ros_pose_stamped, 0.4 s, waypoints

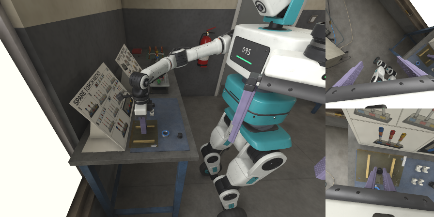R 552 -3 39, 0 0 -100, -7 -100 0, 21. L 307 378 323, 0 0 -100, 76 -65 0, 128. Base. Camera 532 523 542, -11 -80 -59, -99 13 1
right_pose: {position: {x: 0.5525, y: -0.0029, z: 0.0385}, orientation: {x: 0.999, y: -0.036, z: -0.002, w: 0.000}}
right_gripper: {position: 0.0209}
left_pose: {position: {x: 0.3065, y: 0.3777, z: 0.3226}, orientation: {x: -0.909, y: -0.417, z: -0.001, w: 0.001}}
left_gripper: {position: 0.1280}
base: {forward: 0.0000, left: 0.0000, turn_left: 0.000}

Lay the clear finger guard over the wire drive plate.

right_pose: {position: {x: 0.5388, y: -0.0196, z: 0.1168}, orientation: {x: 0.999, y: -0.037, z: -0.001, w: 0.000}}
right_gripper: {position: 0.0000}
left_pose: {position: {x: 0.3063, y: 0.3776, z: 0.3227}, orientation: {x: -0.909, y: -0.417, z: -0.001, w: 0.001}}
